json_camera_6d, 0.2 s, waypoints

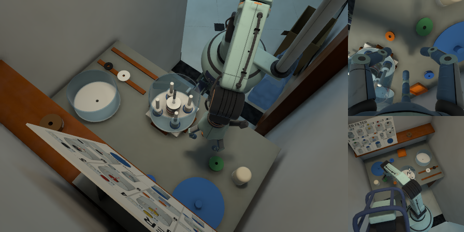R 114 69 828, -6 41 91, -50 78 -38, 70, tips 0 -43 146, 38 22 146, -37 21 146. Base. Camera 916, 6 -41 -91
{"arm": {"position": [0.114, 0.069, 0.828], "rotation": [0.864, 0.479, -0.157, -0.500, 0.779, -0.379], "gripper": 0.070, "thumb": [0.000, -0.043, 0.146], "index": [0.038, 0.022, 0.146], "middle": [-0.037, 0.021, 0.146]}, "base": [0.000, 0.000, 0.000]}

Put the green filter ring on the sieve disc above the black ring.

{"arm": {"position": [0.140, 0.114, 0.849], "rotation": [0.879, 0.452, -0.151, -0.473, 0.791, -0.388], "gripper": 0.071, "thumb": [0.000, -0.043, 0.146], "index": [0.037, 0.022, 0.146], "middle": [-0.038, 0.021, 0.146]}, "base": [0.000, 0.000, 0.000]}
